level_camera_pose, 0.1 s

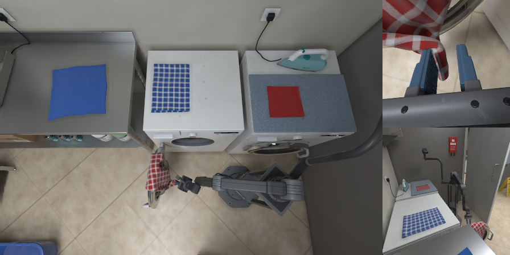R -86 1441 19, -65 71 29, 41 0 91, 28. Camera 1957, 0 96 28, 100 0 0
R478860255435571529541500591028

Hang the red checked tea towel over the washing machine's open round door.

R486852256441575531547500588064
